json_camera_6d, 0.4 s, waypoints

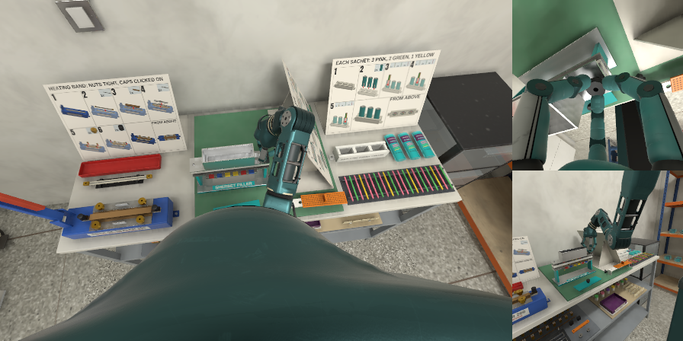R 33 -56 779, -10 48 87, 61 72 -33, 17, tips 0 -19 150, 13 8 150, -14 8 150. Base. Head -7 62. Camera 824, 0 -47 -88
{"arm": {"position": [0.033, -0.056, 0.779], "rotation": [0.788, -0.499, 0.361, 0.608, 0.723, -0.326], "gripper": 0.017, "thumb": [0.000, -0.019, 0.150], "index": [0.013, 0.008, 0.150], "middle": [-0.014, 0.008, 0.150]}, "base": [0.000, 0.000, 0.000], "head": [-0.121, 1.082]}

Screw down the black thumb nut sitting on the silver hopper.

{"arm": {"position": [0.032, -0.058, 0.779], "rotation": [0.899, -0.338, 0.278, 0.426, 0.825, -0.372], "gripper": 0.017, "thumb": [0.000, -0.020, 0.151], "index": [0.014, 0.008, 0.150], "middle": [-0.015, 0.008, 0.150]}, "base": [0.000, 0.000, 0.000], "head": [-0.121, 1.082]}
